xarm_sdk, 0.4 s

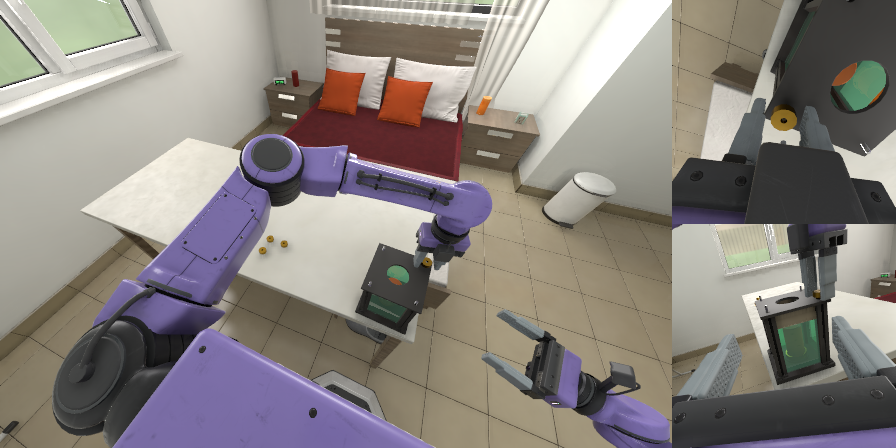R 356 -228 189, 28 96 4, 96 -28 0, 94. L 475 -66 187, 0 1 -100, -24 97 1, 39. Base. Camera 120 30 690, 58 25 -77, 39 -92 0
right.set_servo_cartesian([356.1, -227.7, 188.6, 0.8, -87.9, -106.9])
right.set_gripper_position(850)
left.set_servo_cartesian([474.9, -66.0, 187.2, 179.2, 0.0, -165.9])
left.set_gripper_position(349)
base.move(0.0, 0.0, 0.0)

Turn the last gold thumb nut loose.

right.set_servo_cartesian([356.1, -227.6, 188.7, 0.8, -87.9, -106.9])
left.set_servo_cartesian([474.9, -65.9, 187.2, 179.2, 0.0, -165.9])
left.set_gripper_position(309)
base.move(0.2, -0.1, 0.0)
